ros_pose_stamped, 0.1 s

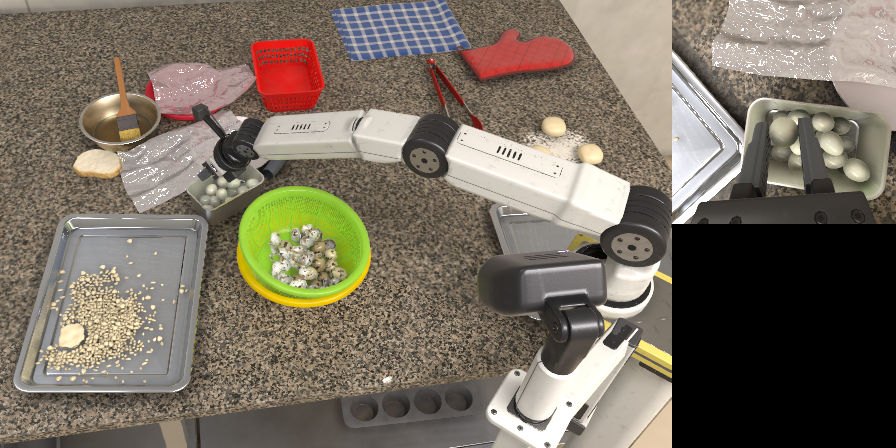R 854 114 105, 61 0 -79, 0 -100 0, 22. Camera 105 828 1134, 35 -55 -76, -82 -57 5
pose: {position: {x: 0.8538, y: 0.1142, z: 0.1046}, orientation: {x: -0.947, y: 0.000, z: -0.322, w: 0.002}}
gripper: {position: 0.0222}

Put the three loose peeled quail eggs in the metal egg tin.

pose: {position: {x: 0.8525, y: 0.1148, z: 0.0893}, orientation: {x: -0.947, y: 0.000, z: -0.322, w: 0.002}}
gripper: {position: 0.0203}
